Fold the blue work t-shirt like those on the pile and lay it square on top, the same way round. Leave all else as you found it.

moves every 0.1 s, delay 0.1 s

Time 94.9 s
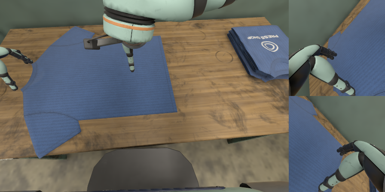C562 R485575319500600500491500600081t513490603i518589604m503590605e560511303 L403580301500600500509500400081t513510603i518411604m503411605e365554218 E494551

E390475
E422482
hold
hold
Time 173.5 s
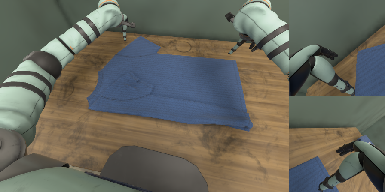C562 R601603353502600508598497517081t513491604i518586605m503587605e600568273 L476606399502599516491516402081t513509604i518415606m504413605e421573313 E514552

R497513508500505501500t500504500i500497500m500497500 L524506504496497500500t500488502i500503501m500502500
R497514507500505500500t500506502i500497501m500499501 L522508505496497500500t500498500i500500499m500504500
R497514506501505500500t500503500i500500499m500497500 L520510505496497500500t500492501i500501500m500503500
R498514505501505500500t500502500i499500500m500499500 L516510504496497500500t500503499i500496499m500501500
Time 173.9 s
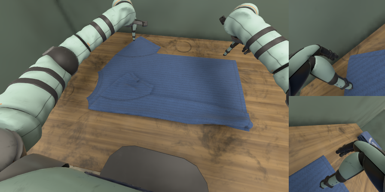C562 R600610357502600508599498510075t513496605i518584606m503584605e593569277 L486610401501600509496509401071t513501605i518419607m504415605e435572316 E514552

R499514503501504500500t500507501i500495501m500497500 L513510504497497500500t500501499i500498498m500503500
R500513502t500500499i500503499 L509511504498498500500i500497498
R501513501500501500500t500499500i500503499 L506512503498499501500i500500499m500503500
R500511500i500504498 L504512502t500496500
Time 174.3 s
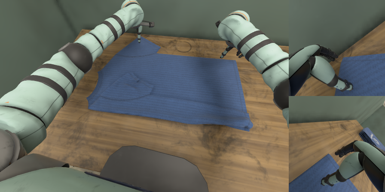C562 R600618360502600508600498505069t513499605i517580607m503582605e586570280 L492617404500600503499503400071t513502604i518418605m504419605e449570316 E514552

R500509500i500502499 L503512501t499500500i500501500
R500506499i500503499 L501509501t500501500
R499503499 L500506499t500502500
R499501498t500501500i500507498 L499503498
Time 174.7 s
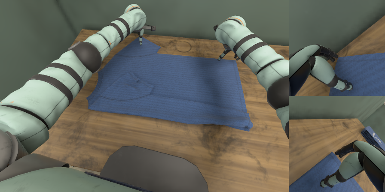C562 R600622360502600508600498505071t513497605i517579607m503581605e584571280 L493622405500600503500503400070t513502604i518419605m504419605e455569316 E514552

Rt500508501i500502500m500497500
Rt500500499i501503499m500500499
Rm500501500
Rt500496499i500501499
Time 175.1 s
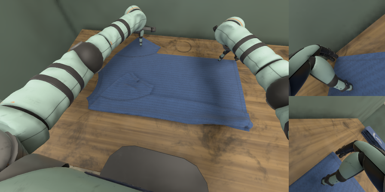C562 R600622360502600508600498505069t513500605i518582606m503581605e584571280 L493622405500600503500503400070t513502604i518419605m504419605e455569316 E514552

Ri500500499
L499497496
R499497497 L499497495
hold
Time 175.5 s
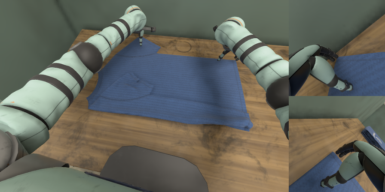C562 R600622360502600508600498505072t513497604i518581605m503582605e584571280 L493622405500600503500503400070t513502604i518419605m504419605e455570316 E514552

R499498497
hold
hold
R500500498 L500500497
R500502498 L499502497
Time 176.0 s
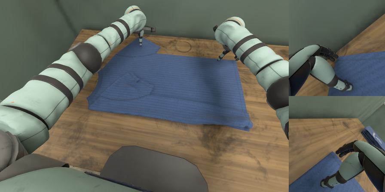C562 R600622360502600509600498505072t513497604i518581605m503582605e584571280 L493622405500600503500503400070t513502604i518419605m504419605e455570316 E514552

R500504497 L499504497500499499500
R501506497 L499505497
R501505497 L499504497
R500503497 L499502497
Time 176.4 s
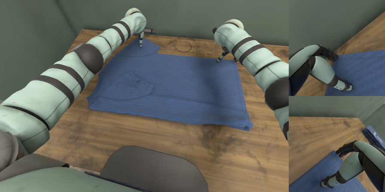C562 R601625360502600508600498505072t513497604i518581605m503582605e584572280 L493625405501600503500503400070t513502604i518419605m504419605e456570315 E514552

R500501498
hold
L499498496
R499498497
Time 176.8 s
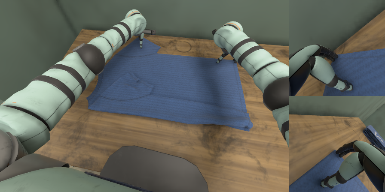C562 R601626360502600508600498505072t513497604i518581605m503582605e583572280 L493626405501600503500503400070t513502604i518419605m504419605e456571315 E514552

hold
hold
L499498497
R499499498 L499499497
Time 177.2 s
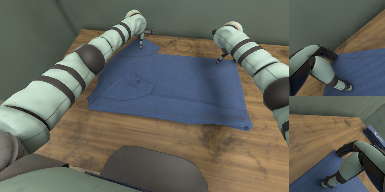C562 R601626360502600509600498505072t513497604i518581605m503582605e583572280 L493626405501600503501503400070t513502604i518419605m504419605e456571315 E514552

R499500498 L499500497
R499501498 L499500497
R500501498 L499500496
R500501497 L499499496
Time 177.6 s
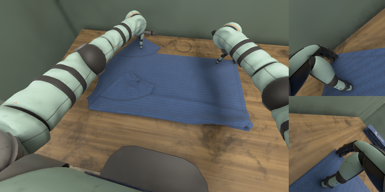C562 R601627360502600509600498505072t513497604i518581605m503582605e583572280 L493627405501600503500503400070t513502604i518419605m504419605e458570315 E514552

R499501497
L499499497
R500501498t500502500i500498500m500497500 L499500497t500498500i500503500m500502500
R499501498t500505501m500498500 L499500496t500496501m500501500
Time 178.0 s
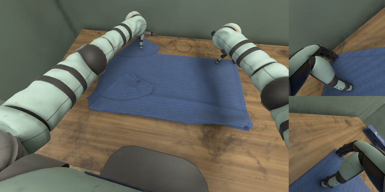C562 R601628361502600509600498505072t513497604i518581605m503582605e582572281 L493627405501600503501503400070t513502604i518420605m504419605e458571315 E514552

R497501498t500512501i500494501m500496500 L499501495t500489501i500506501m500503500
R497501498t500518501i500490501m500494501 L499502495t501483501i500509501m500505500
R497501498t500517500m500494500 L499502495i500509501m500505500
R497502498t500514499i500492500m500495500 L499502495t501486500m500505500
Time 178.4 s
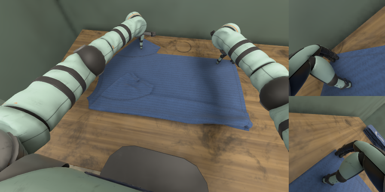C562 R600628361502600509600498505057t513507605i518574606m504579605e582573282 L493627404501600503500503400057t513495605i518427606m504423605e457572316 E514552

R497502498t500511498i500494499m500494499 L500503496t500489499i500505500m500504500
R497502499t500512498i500492499m500492500 L500503496t500491498i500505499m500504499
R498502499t500512498i500491499m500490500 L499502496t501489497i500507498m500507499
R498502498t500507499i500494499m500492500 L499501496t501489498i500509498m500510499
